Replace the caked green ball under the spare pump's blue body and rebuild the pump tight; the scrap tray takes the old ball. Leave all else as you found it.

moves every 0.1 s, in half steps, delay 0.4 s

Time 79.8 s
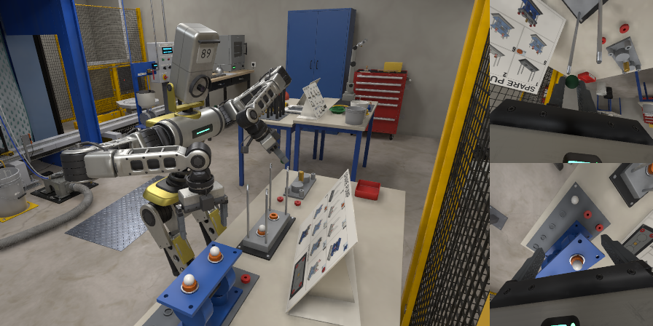C523 R471629430500600500583500556108e398578427 L540613515564576508489500599023e536547572

R499574509 L615512579499510494500
R498580499 L615512579501510496500e493562608
R498582496 L615512579501510496500e487568595
R499580497 L612512577501510496500e484566578
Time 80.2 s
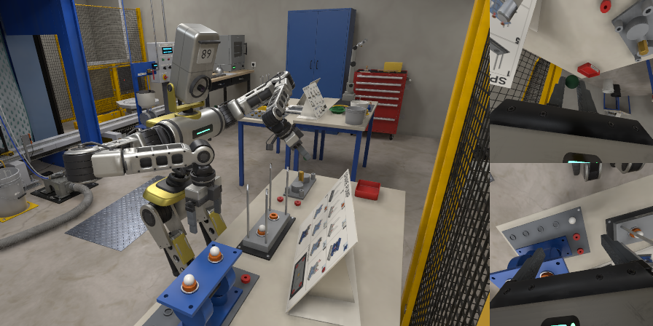C523 R470634445500600500548500588108e400579426 L565617532567574503496500600023e543556598

R499576502 L609512575499510494500e481556564
R497562501 L604530560499508494500
R497546501 L600554545499510494500
R500526500 L592574532501510496500
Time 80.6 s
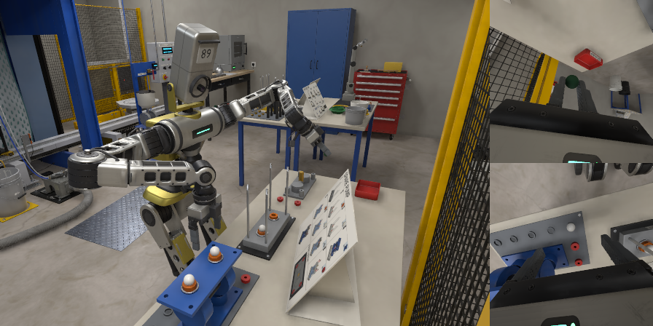C523 R470651446500600500545500589108e402582425 L589620549569573497503500600023e542568621

R499510502 L588586527499510494500e513534487
L588592523499510494500
R500500500 L591594522498510496500
L588590520498508496500
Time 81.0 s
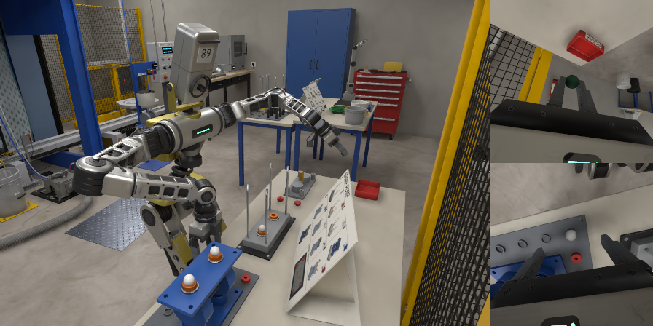C523 R469665446500600500546500589108e405586425 L612627563571570492511500599023e539578630

L580586517
L557562509499502497500
L528532502
L509510497
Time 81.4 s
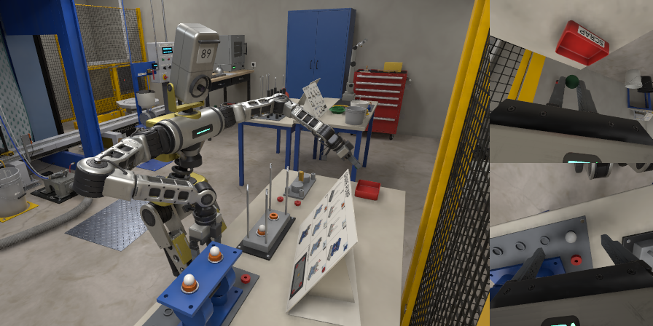C523 R469666446500600500546500589108e405586425 L631646569572568487518500598023e543584625

hold
hold
hold
hold
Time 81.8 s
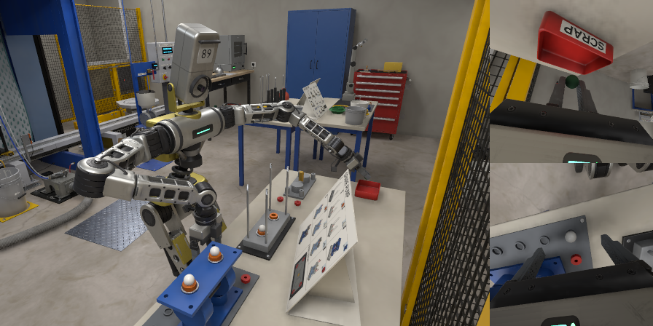C523 R469666446500600500546500589108e405586424 L643659573573567485520500598023e548591615

hold
hold
R499502497 L499502497
hold
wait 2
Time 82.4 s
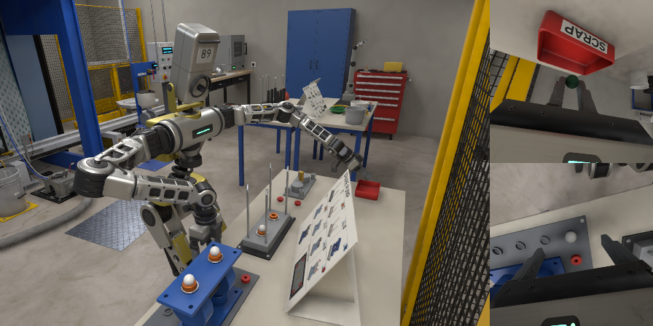C523 R469666446500600500546500589108e405586424 L644660572573567485520500598023e548591614

R500500500500500500460 L500504500
R500500500500500500460 L499512497
R500502500500500500460 L499530494
R501506498500500500472 L502544494
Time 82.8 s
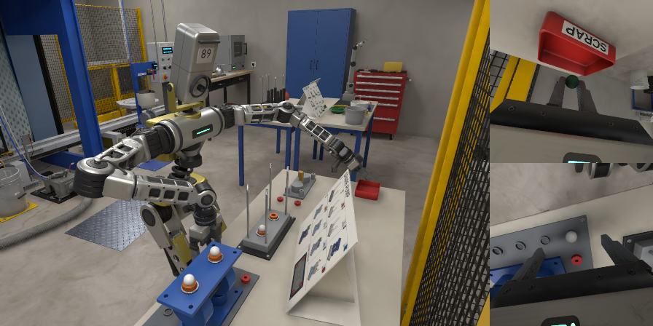C523 R469666446500600500546500589108e405586425 L644660572573567485520500598023e548591614

R501514498 L502548497
R500522500 L501542496
R500528500 L501536496500498500500
R500532500 L501528496
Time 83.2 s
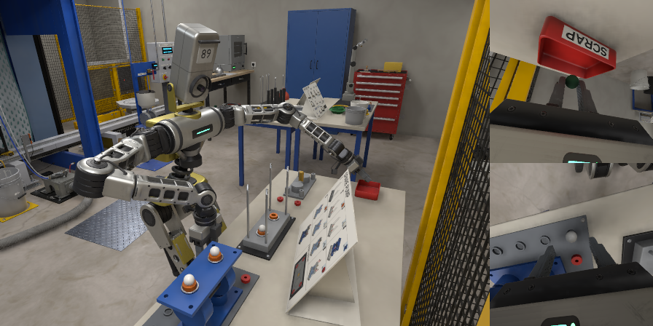C523 R469666446500600500546500589040e405586424 L643664571573567485520500598023e549594611

R499528502 L501516498
R499518502 L500506500
R498510499
hold
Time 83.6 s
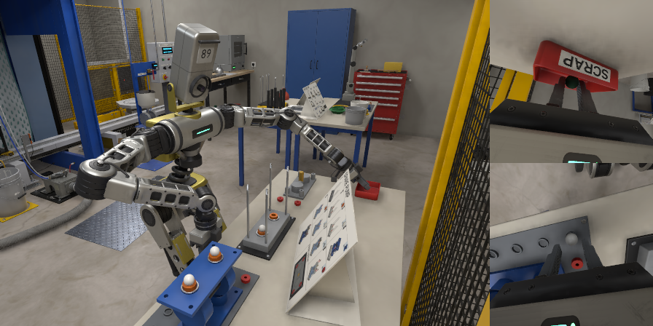C523 R469670446500600500546500589040e406588424 L644672570573567486519500598023e549599608

hold
hold
hold
hold
